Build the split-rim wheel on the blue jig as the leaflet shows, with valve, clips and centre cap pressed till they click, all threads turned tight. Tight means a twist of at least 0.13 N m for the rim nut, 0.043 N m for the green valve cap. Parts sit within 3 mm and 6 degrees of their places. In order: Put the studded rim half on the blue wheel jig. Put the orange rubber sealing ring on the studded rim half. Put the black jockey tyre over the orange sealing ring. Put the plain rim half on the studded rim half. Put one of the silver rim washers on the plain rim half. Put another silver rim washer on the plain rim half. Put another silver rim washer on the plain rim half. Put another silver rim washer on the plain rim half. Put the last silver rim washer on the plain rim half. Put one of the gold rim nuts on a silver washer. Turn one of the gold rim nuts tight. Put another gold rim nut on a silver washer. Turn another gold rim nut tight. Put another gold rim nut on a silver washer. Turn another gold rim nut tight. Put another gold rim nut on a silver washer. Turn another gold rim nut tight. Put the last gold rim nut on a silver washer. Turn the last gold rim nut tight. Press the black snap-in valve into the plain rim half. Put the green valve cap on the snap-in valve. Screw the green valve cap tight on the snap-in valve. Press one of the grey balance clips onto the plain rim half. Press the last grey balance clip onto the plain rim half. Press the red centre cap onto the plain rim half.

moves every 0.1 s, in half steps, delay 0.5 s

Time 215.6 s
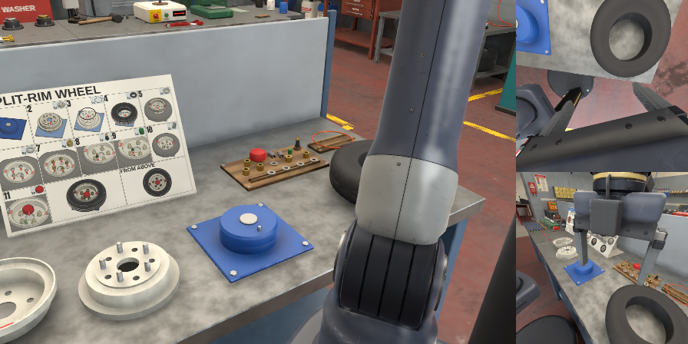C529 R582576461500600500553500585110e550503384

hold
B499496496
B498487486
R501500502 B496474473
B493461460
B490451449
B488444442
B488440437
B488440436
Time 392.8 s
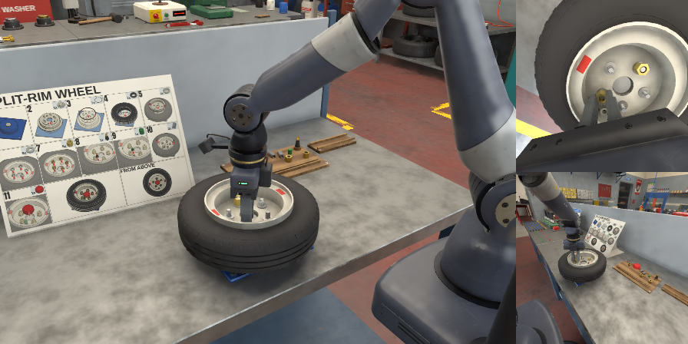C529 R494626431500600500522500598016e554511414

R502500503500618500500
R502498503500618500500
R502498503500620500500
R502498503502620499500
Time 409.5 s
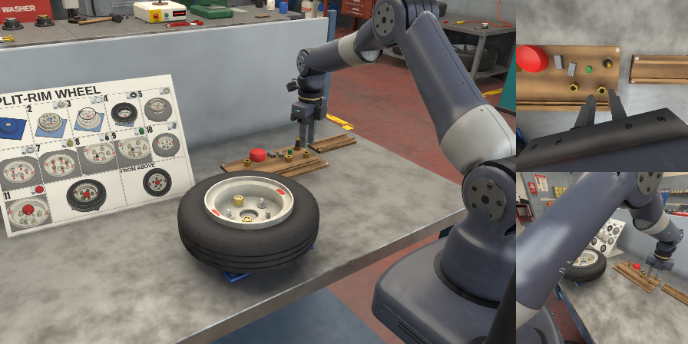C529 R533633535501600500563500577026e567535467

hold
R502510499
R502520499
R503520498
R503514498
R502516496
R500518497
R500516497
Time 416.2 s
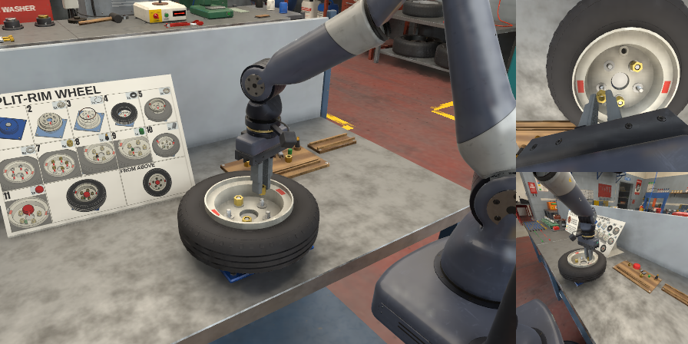C529 R501621450499600499435499424016e560509421

hold
hold
hold
R502506499
R502512499
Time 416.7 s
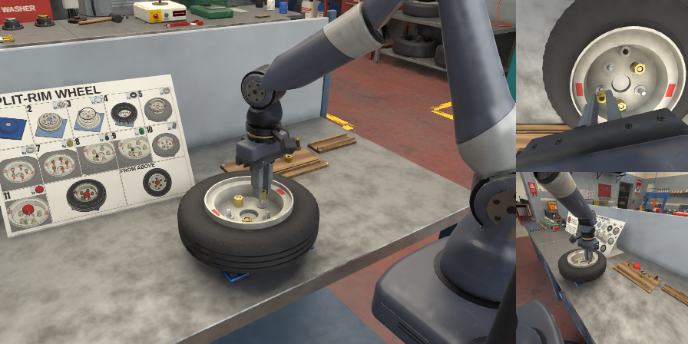C529 R502622450499600500435499424016e559509421

R503514500
R503512500
R503508500
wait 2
R503500500500546500500
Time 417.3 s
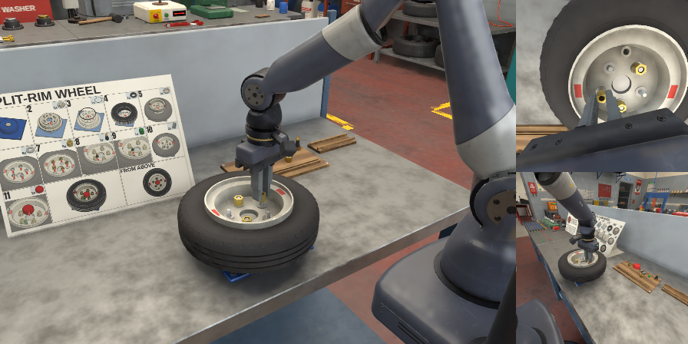C529 R501624450499600500435499424016e559510421

R504500499500594500500
R504500499500610500500
R506500501499610498500
R506500498499610498500
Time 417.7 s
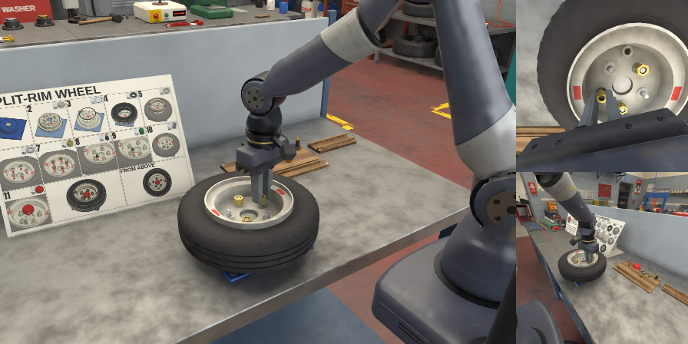C529 R501626450499600500435499424016e558510422

R506500498500612500500
R506500498500612500500
R506500498499610498500
R506500498499610498500
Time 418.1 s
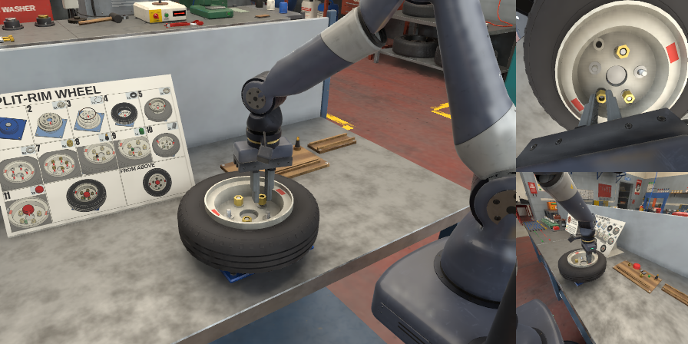C529 R502626450499600500402499478016e558510422

R506500498500610500500
R506500498500610500500
R506500498499612498500
R503500498497610500500
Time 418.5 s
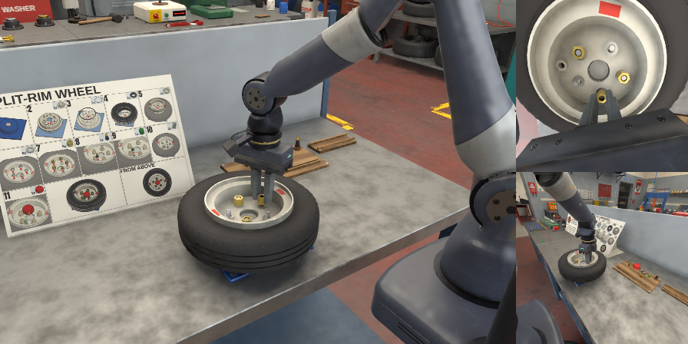C529 R502626449499600500419499558016e558510422

R503502498498610501500
R502502499500610500500
R502502499499612498500
R502502499498612501500
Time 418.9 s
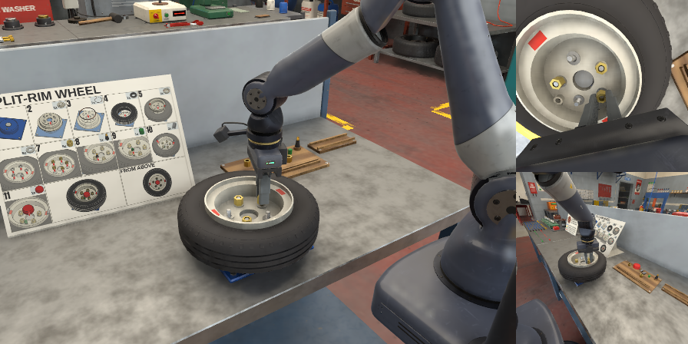C529 R501626449500600501488499599016e558510422

R502502499500612500500
R502502499500610500500
R502502499498610501500
R502502499498610501500
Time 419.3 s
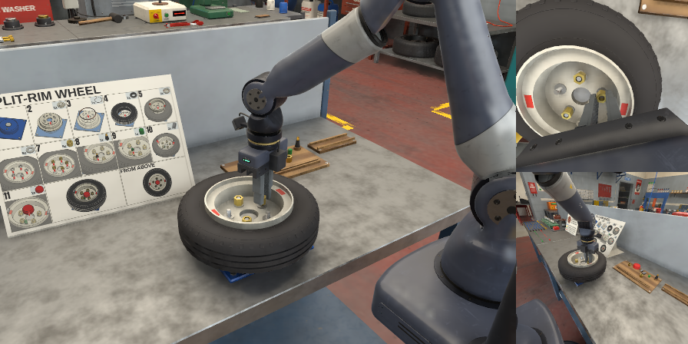C529 R501626449500600500565500576016e558510422

R502502499500612500500
R502502499500610500500
R502500499500610500500
R502500499500612500500
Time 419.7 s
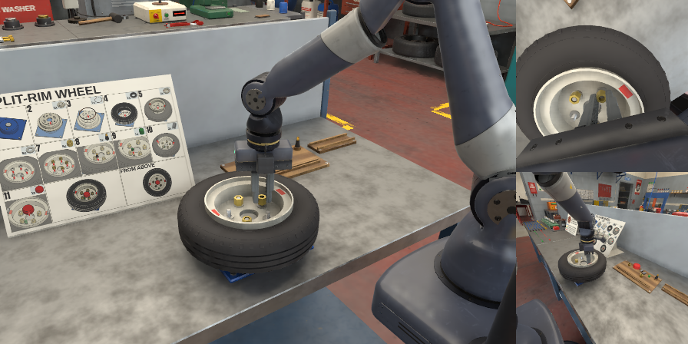C529 R501626450500600500600500502016e558510422

R503500500498612501500
R503500500498612501500
R503500500500602500515
R503500500500564500507
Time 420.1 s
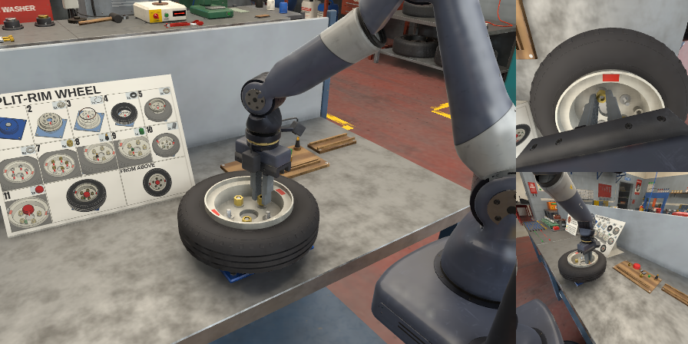C529 R501626450500600500568500427016e558510422

hold
hold
R503498500500492500500
R504498499500450500500
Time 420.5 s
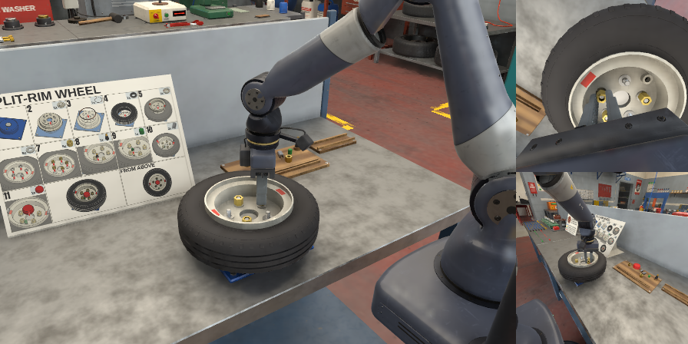C529 R501626450500600500483500401018e557510422

R504498499500406500500
R504498499500386500500
R502500499500380500500
R500500500500380500500
